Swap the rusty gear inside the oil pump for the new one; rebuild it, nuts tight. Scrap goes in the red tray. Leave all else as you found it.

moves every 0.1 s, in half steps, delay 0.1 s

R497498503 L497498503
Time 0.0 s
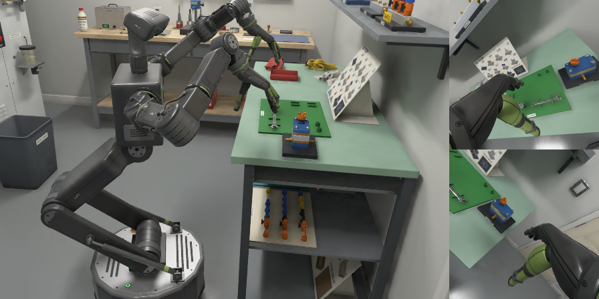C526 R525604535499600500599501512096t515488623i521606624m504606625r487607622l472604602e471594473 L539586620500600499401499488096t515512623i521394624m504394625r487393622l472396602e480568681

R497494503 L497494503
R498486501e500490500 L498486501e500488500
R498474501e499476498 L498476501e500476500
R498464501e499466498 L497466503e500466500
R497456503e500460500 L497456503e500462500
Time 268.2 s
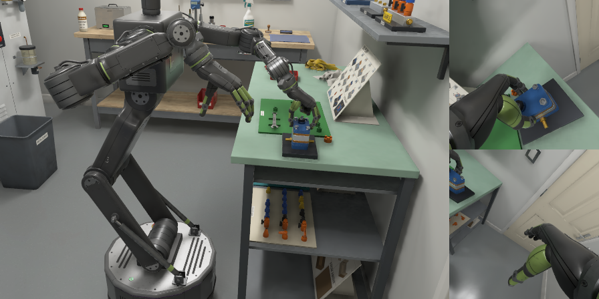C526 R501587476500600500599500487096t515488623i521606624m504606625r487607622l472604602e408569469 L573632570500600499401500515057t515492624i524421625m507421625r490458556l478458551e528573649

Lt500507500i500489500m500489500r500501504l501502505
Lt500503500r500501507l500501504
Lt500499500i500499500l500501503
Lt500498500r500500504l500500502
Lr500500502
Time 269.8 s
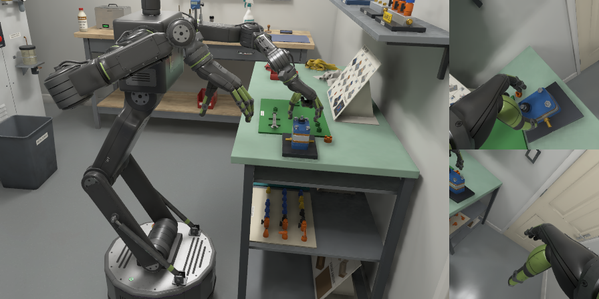C526 R501587476500600500599500487096t515488623i521606624m504606625r487607622l472604602e408569469 L573625570500600499401500516074t515498625i524409626m507408625r490460566l479461560e529568650

L494490490t500495500i500505500m500506500
L489480478t500499500i500499500m500501500
L484474469t500487500i499505500m500506499r500500499l500500499
L485474466t500496500i500504500m500505500r500500501l500499500
L488480473t500497500i500509500
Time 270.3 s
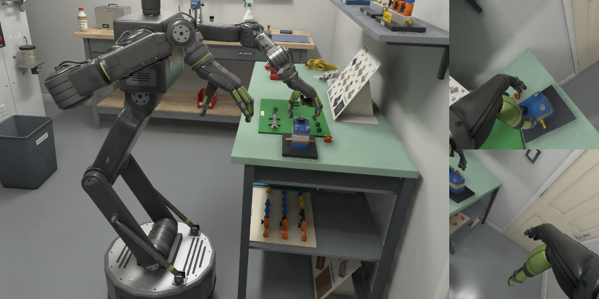C526 R501587476500600500599500487096t515488623i521606624m504606625r487607622l472604602e408569469 L571621564500600499401500516063t515491625i523412626m506413625r490460565l479461559e529567646

L492484484t500497500i500504500m500505501r500500501
Lt500497500i500504500m500504500
Lt501482498i499507499m500509498r500500498l500500499
Lt500499500i500501500m500501500r500500499l500501500
Li500499500
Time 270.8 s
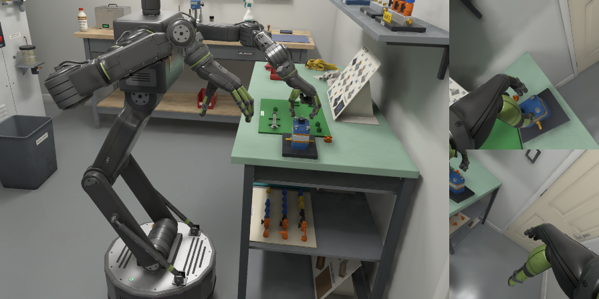C526 R501587476500600500599500487096t515488623i521606624m504606625r487607622l472604602e408569469 L570619561500600499401500515042t516479624i523422625m506423625r490460565l479461559e528566642

Lr500500501
Li498511500m498512500
Li499509502m497512501
Li499519496m498518494
Li500519495m500518493
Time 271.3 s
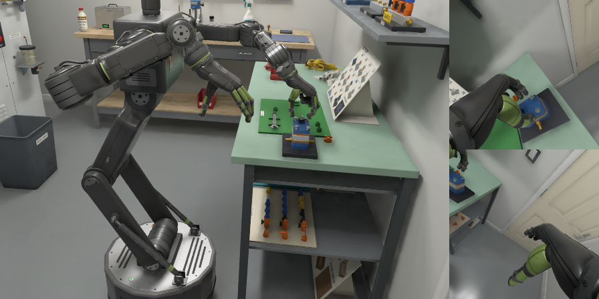C526 R501587476500600500599500487096t515488623i521606624m504606625r487607622l472604602e408569469 L570619561500600499401500515039t515487625i522432626m504434625r490460566l479461560e528566642

Li499519494m501517492
Li498517492m501516490
Li498516491m501515489
Li499514491m500514488
Li499510492m500512487
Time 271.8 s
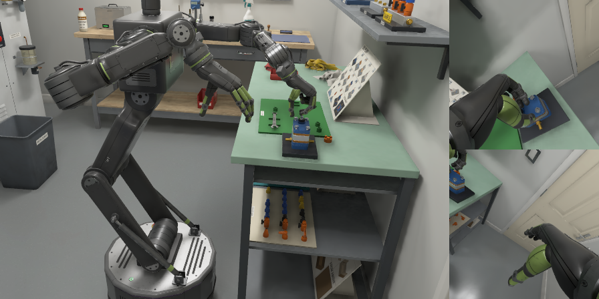C526 R501587476500600500599500487096t515488623i521606624m504606625r487607622l472604602e408569469 L570619561500600499401500516011t515487625i520461613m505461608r490460566l479461560e528566642

Li499506494m500510488
Li499503495m500506490
Li500502495m501503492
Li500501496m500500494
L498504501i500501495m500499494
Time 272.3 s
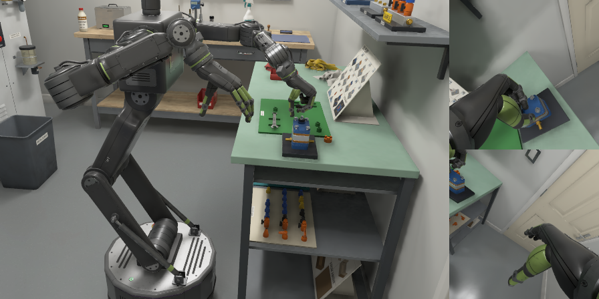C526 R501587476500600500599500487096t515488623i521606624m504606625r487607622l472604602e408569469 L570619561500600499401500516003t515487625i519468604m506471593r490460566l479461560e528566642

L498522501500498500500i500501495m500499495
L497538503i500501495m500499494
L497538503502498499500i500501494m500499494
L498528501i500501495m500499495e498508488
L498514501500500500500i500501495m500498495
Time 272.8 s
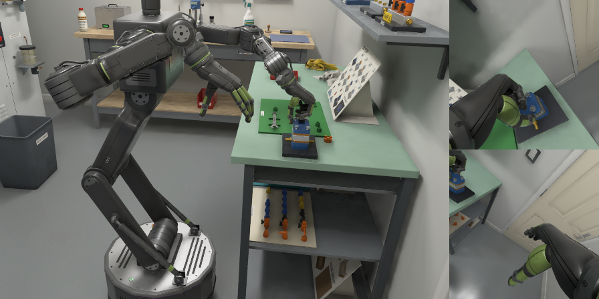C526 R501587476500600500599500487096t515488623i521606624m504606625r487607622l472604602e408569469 L570626561500600500401500514003t515487625i519470595m505469583r490460566l479461560e528569641

Li500500495m500498495
Li500500495m500498495
Li500500495
Li500499495
Li500499495
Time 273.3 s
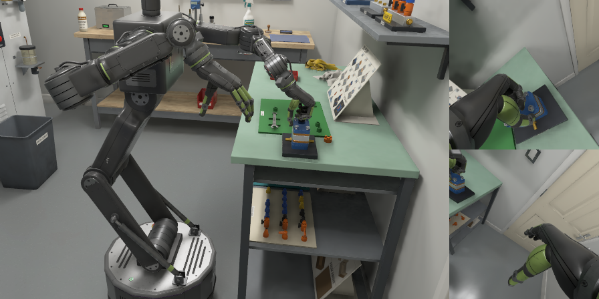C526 R501587476500600500599500487096t515488623i521606624m504606625r487607622l472604602e409569468 L570628561500600500401500514004t516487625i519470586m505466576r490460566l479461560e528569640

Li500499495
Li500499495
Li500499495
Li500498495
L499498498
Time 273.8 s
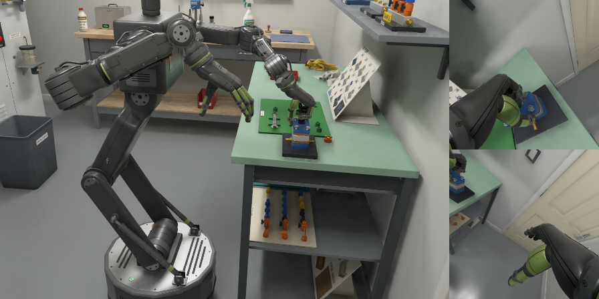C526 R501587476500600500599500487096t515488623i521606624m504606625r487607622l472604602e409569468 L570628561500600500401500514005t516487625i519468579m505466576r490460566l479461560e528569640

L501500486
L506502476
L514504486
L518504500
L507502515
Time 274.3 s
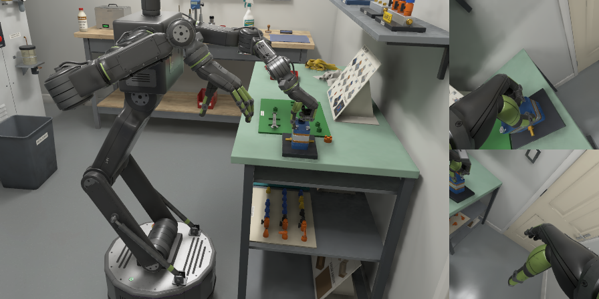C526 R501587476500600500599500487096t515488623i521606624m504606625r487607622l472604602e409569468 L572629557500600500401500514007t516488625i519467576m505466576r490460566l479461560e527570636

L499498524
L505498527
L508498525
L495494519
L484492508
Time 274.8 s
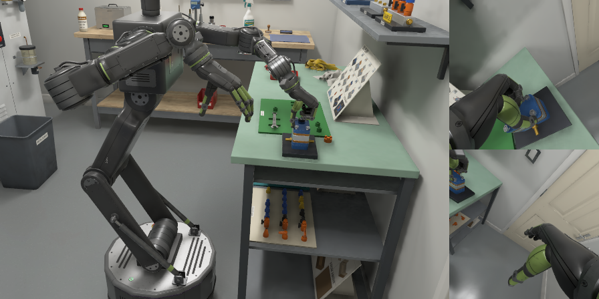C526 R501587476500600500599500487096t515488623i521606624m504606625r487607622l472604602e409569468 L572629562500600500401500514009t516490625i519467576m505466576r490460566l479461560e528571641

L483492483
L492496465
L506502476
L517504499
L508500516
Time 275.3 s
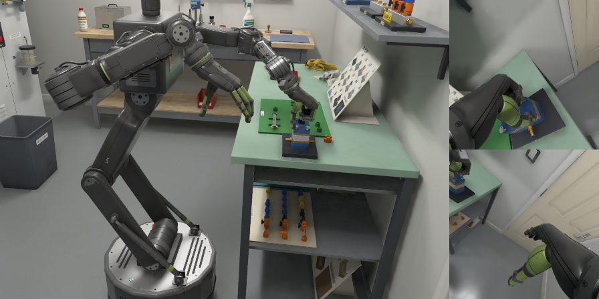C526 R501587476500600500599500487096t515488623i521606624m504606625r487607622l472604602e409569468 L573629557500600500401500514007t516488625i519467576m505466576r490460566l479461560e527571636

L499498524e503492519
L503498526
L508496525
L497494521
L485492510
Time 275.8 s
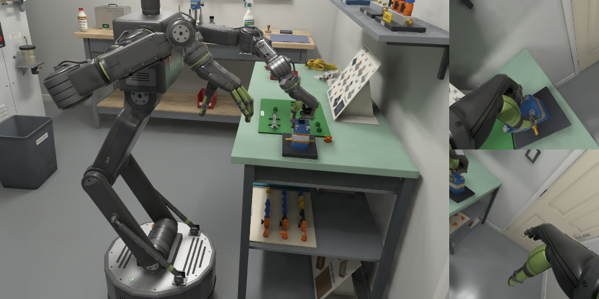C526 R501587476500600500599500487096t515488623i521606624m504606625r487607622l472604602e408568469 L573628562500600500401500514009t517491625i519467576m505466576r490460566l479461560e528570640

L484494484
L490498466
L506502476
L516502497
L507500515
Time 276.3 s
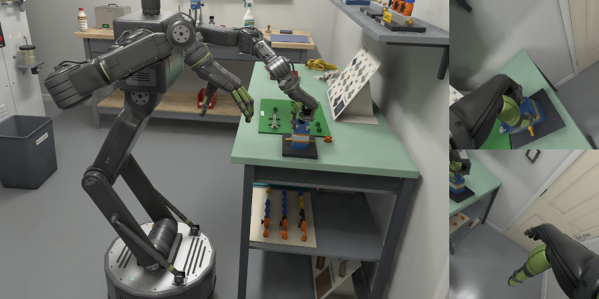C526 R501587476500600500599500487096t515488623i521606624m504606625r487607622l472604602e408569469 L573629557500600500401500514007t516488625i519467576m505466576r490460566l479461560e527571636

L499498524
L503498526
L506498526
L495494522
L485492510
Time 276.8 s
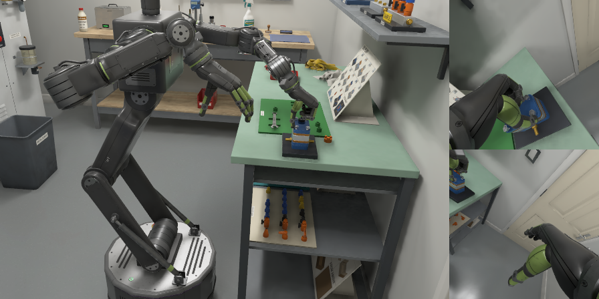C526 R501587476500600500599500487096t515488623i521606624m504606625r487607622l472604602e408568469 L573629561500600500401500514011t518492625i519467576m505466576r490460566l479461560e528571639

L485492482e498492478
L492496465e494496461
L506502476e495500465
L516504500
L508502516
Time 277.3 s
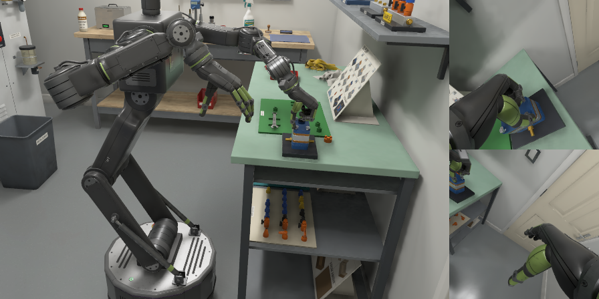C526 R501587476500600500599500487096t515488623i521606624m504606625r487607622l472604602e408569469 L572629557500600500401500514006t516487625i519467576m505466576r490460566l479461560e527570636

L499500524
L503500526
L505498525
L492492522
L480490514
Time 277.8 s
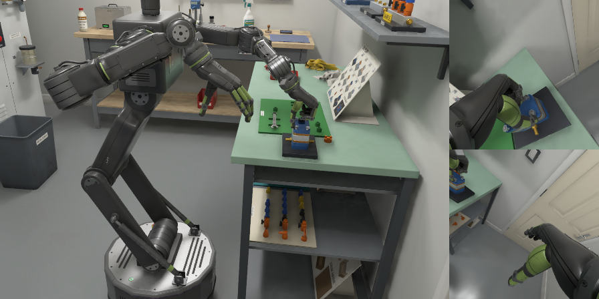C526 R501587476500600500599500487096t515488623i521606624m504606625r487607622l472604602e408569468 L572628562500600500401500514009t517490625i519467576m505466576r490460566l479461560e528570641

L481492503
L488496495
hold
hold
L497498503
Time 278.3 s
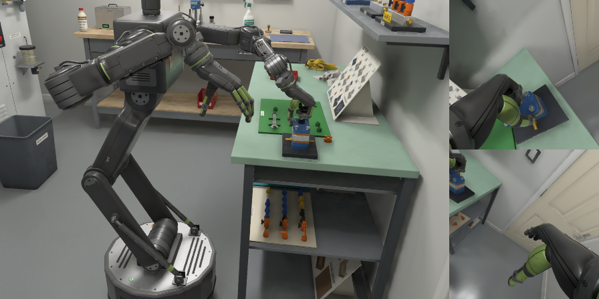C526 R501587476500600500599500487096t515488623i521606624m504606625r487607622l472604602e408569469 L570628561500600500401500514006t516487625i519467576m505466576r490460566l479461560e528570641

hold
hold
hold
L501498486
L505500472
L513502481
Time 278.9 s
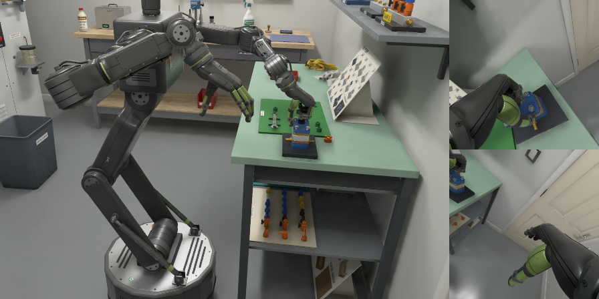C526 R501587476500600500599500487096t515488623i521606624m504606625r487607622l472604602e408569469 L570628559500600500401500514006t516487625i519467576m505466576r490460566l479461560e527570637

L519504497
L510502512
L501498523
L503498526
L508498525
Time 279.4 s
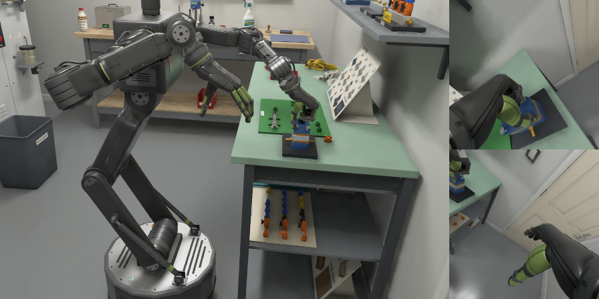C526 R501587476500600500599500487096t515488623i521606624m504606625r487607622l472604602e408569469 L572629558500600500401500514007t520488625i519467576m505466576r490460566l479461560e527571637

L498494523
L486490514
L484492490e498490488
L489496468
L504500471
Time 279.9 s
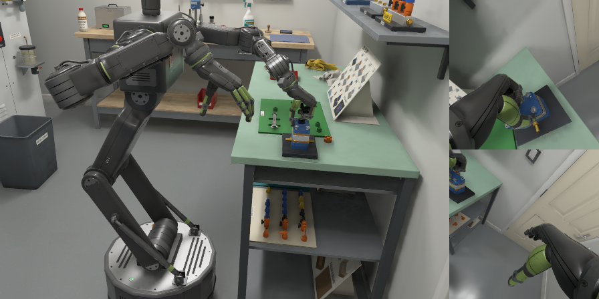C526 R501586476500600500599500487096t515488623i521606624m504606625r487607622l472604602e408568469 L571628560500600500401500514006t516487625i519467576m505466576r490460566l479461560e527570638

L515506493
L510502512
L501498523
L502498527
L506498526
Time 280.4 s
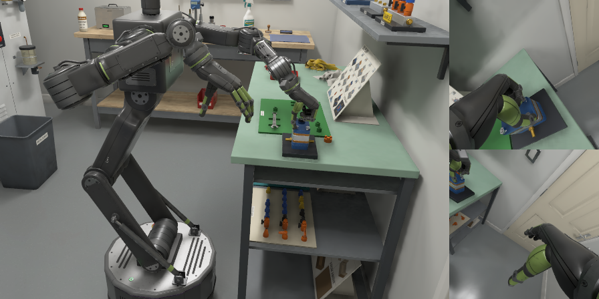C526 R501587476500600500599500487096t515488623i521606624m504606625r487607622l472604602e408568469 L572629559500600500401500514007t520489625i519467576m505466576r490460566l479461560e527571638

L499494524
L487490513
L484492487
L487496466
L502502475
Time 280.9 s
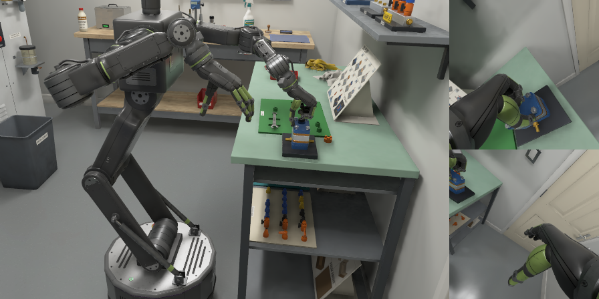C526 R501587476500600500599500487096t515488623i521606624m504606625r487607622l472604602e408568469 L571628560500600500401500514006t516487625i519467576m505466576r490460566l479461560e527571638

L516504494
L510502512
L501500523e505492512
L502498527e504492517
L506496526
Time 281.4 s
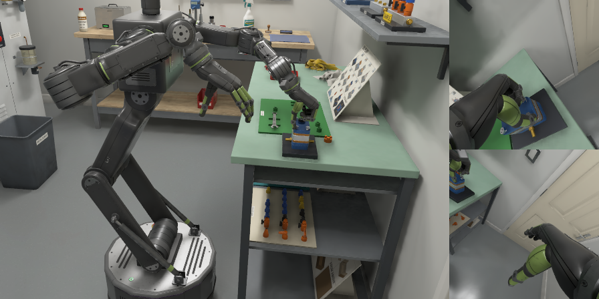C526 R501587476500600500599500487096t515488623i521606624m504606625r487607622l472604602e408569469 L572629559500600500401500514008t520489625i519467576m505466576r490460566l479461560e527570638

L498494523
L486494514
L485494489
L490496466
L503500472
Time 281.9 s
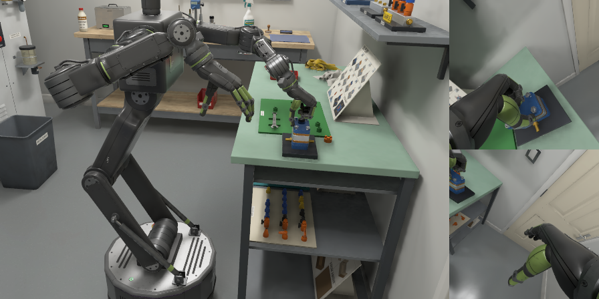C526 R501587476500600500599500487096t515488623i521606624m504606625r487607622l472604602e408568469 L571628560500600500401500514006t516487625i519467576m505466576r490460566l479461560e527570637

L515504493
L510502512
L499500524
L502498527
L506498526
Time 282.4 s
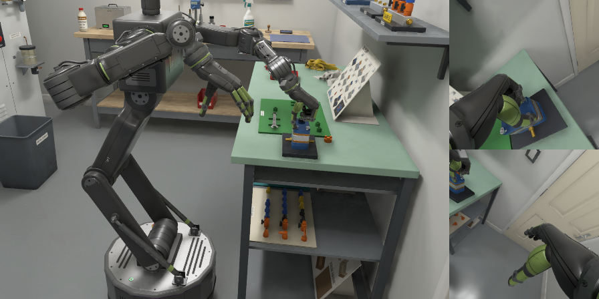C526 R501587476500600500599500487096t515488623i521606624m504606625r487607622l472604602e408568469 L572629559500600500401500514007t520489625i519467576m505466576r490460566l479461560e527571638

L498494523
L487490513
L485492489
L489496468e495494463
L503502472
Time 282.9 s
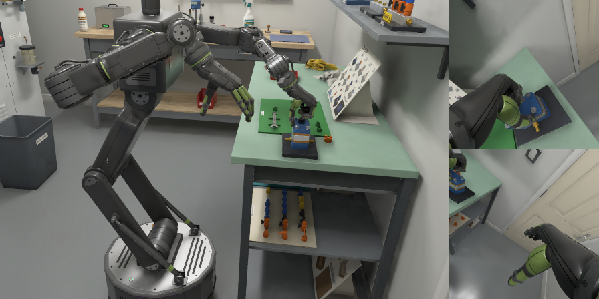C526 R501587476500600500599500487096t515488623i521606624m504606625r487607622l472604602e408568469 L571628561500600500401500514006t516487625i519467576m505466576r490460566l479461560e528571640

L515502493
L509504514
L501500523
L503498526
L506498526
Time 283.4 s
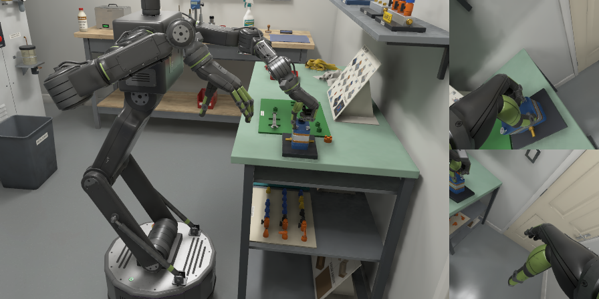C526 R501587476500600500599500487096t515488623i521606624m504606625r487607622l472604602e408569469 L572629558500600500401500514007t519488625i519467576m505466576r490460566l479461560e527571637

L498496523
L487492516
L484492490
L489496468
L503500472
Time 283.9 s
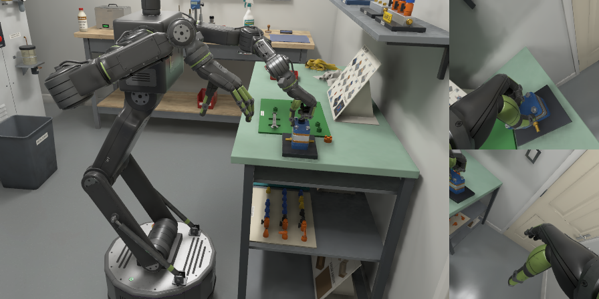C526 R501587476500600499599500487096t515488623i521606624m504606625r487607622l472604602e408569469 L571628560500600500401500514006t516487625i519467576m505466576r490460566l479461560e527571638

L515504493
L510502512
L501500523
L503498526
L508498525e503492510
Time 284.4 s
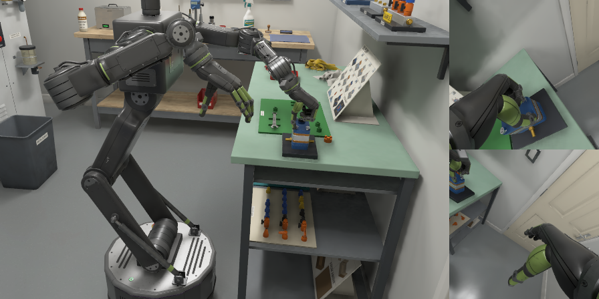C526 R501587476500600500599500487096t515488623i521606624m504606625r487607622l472604602e408569469 L572629558500600500401500514007t520488625i519467576m505466576r490460566l479461560e527571637

L498494523
L487490519
L486492512
hold
hold
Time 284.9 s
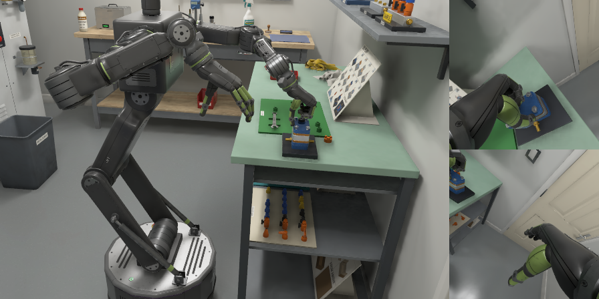C526 R501587476500600500599500487096t515488623i521606624m504606625r487607622l472604602e409569469 L571628563500600500401500514006t516487625i519467576m505466576r490460566l479461560e528570642

hold
L495498481
L495500465
L505502472
L516504494
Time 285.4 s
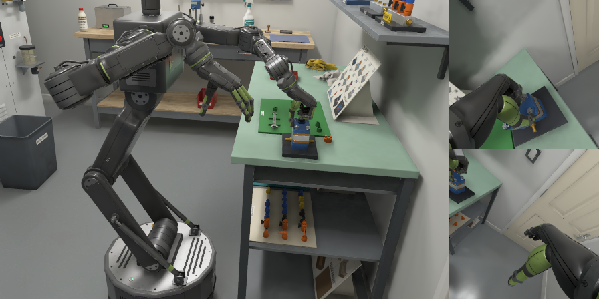C526 R501587476500600500599500487096t515488623i521606624m504606625r487607622l472604602e408569469 L571628558500600500401500514006t516487625i519467576m505466576r490460566l479461560e527570638

L510502512
L501500523
L503498526
L506498526
L499494524
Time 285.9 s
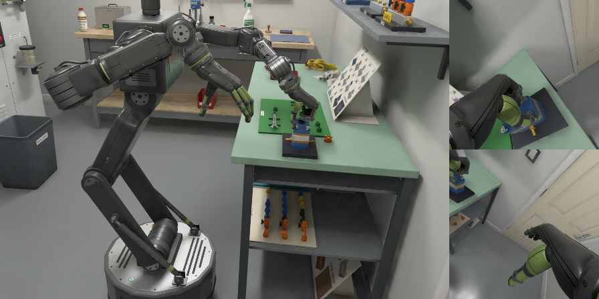C526 R501587476500600500599500487096t515488623i521606624m504606625r487607622l472604602e408569469 L572629559500600499401500514008t520490625i519467576m505466576r490460566l479461560e527571638

L487490516
L484492490
L487496466
L503500472e493496467
L515504493
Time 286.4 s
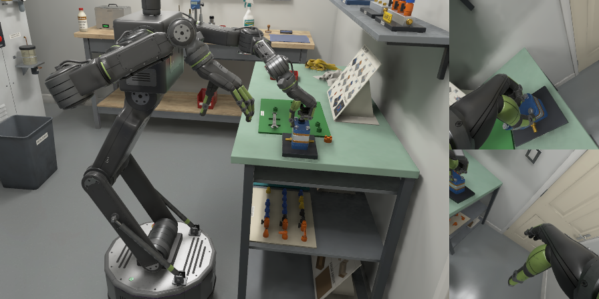C526 R501587476500600500599500487096t515488623i521606624m504606625r487607622l472604602e408569469 L571628558500600500401500514006t516487625i519467576m505466576r490460566l479461560e527571636

L512502511
L501502523
L502498527
L506498526
L499494524
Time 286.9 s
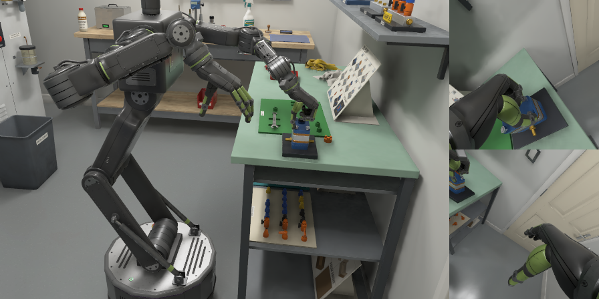C526 R501587476500600500599500487096t515488623i521606624m504606625r487607622l472604602e408568469 L572629559500600499401500514008t520490625i519467576m505466576r490460566l479461560e527571638

L487490513
L484492487
L489496468
L502500475
L515504493
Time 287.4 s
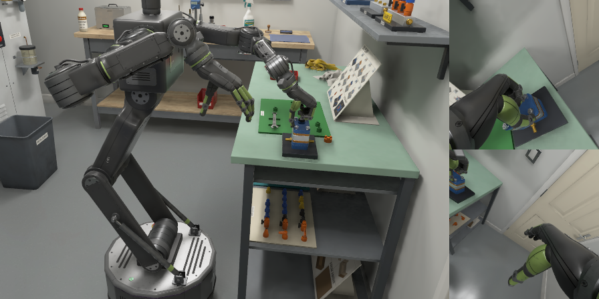C526 R501587476500600500599500487096t515488623i521606624m504606625r487607622l472604602e408568469 L571628558500600500401500514006t516487625i519467576m505466576r490460566l479461560e527571636

L510504512
L501500523
L502498527
L506498526
L499496524e505490512
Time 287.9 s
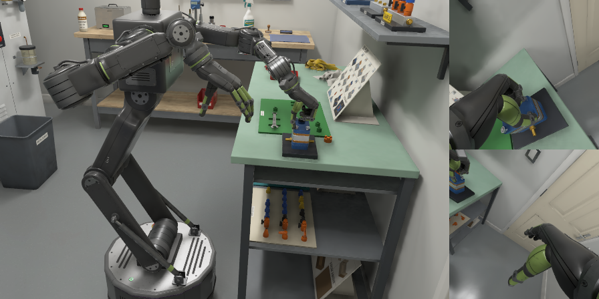C526 R501587476500600500599500487096t515488623i521606624m504606625r487607622l472604602e408568469 L573629560500600499401500514010t520491625i519467576m505466576r490460566l479461560e527571639

L486492514e504488507
L484492490
L489494468
L504502473
L515506493
